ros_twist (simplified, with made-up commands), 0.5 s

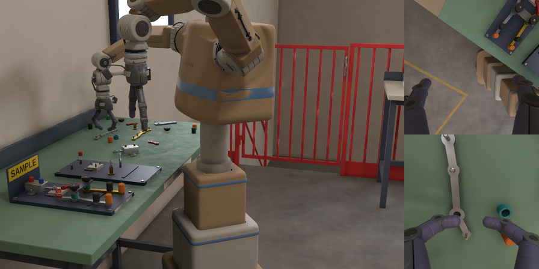R 297 -566 890, 0 2 -100, -62 79 1, 31, tips 0 -24 130, 0 24 130. L 338 313 1152, 0 0 -100, 0 -100 0, 126, tips 0 75 146, 0 -74 147. Base. Camera 609 1573 1472, -32 -91 -27, -94 34 0

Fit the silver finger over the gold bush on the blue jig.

right_twist: {linear: {x: -0.007, y: -0.062, z: -0.008}, angular: {x: -0.01, y: 0.00, z: 0.06}}
right_gripper: {position: 0.031}
right_thumb: {thumb_x: 0.000, thumb_y: 0.000, thumb_z: 0.000}
right_index: {index_x: 0.000, index_y: 0.000, index_z: 0.000}
left_twist: {linear: {x: 0.000, y: 0.000, z: 0.000}, angular: {x: 0.00, y: 0.00, z: 0.00}}
left_gripper: {position: 0.126}
left_thumb: {thumb_x: 0.000, thumb_y: 0.000, thumb_z: 0.000}
left_index: {index_x: 0.000, index_y: 0.000, index_z: 0.000}
cmd_vel: {linear: {x: 0.000, y: 0.000}, angular: {z: 0.000}}
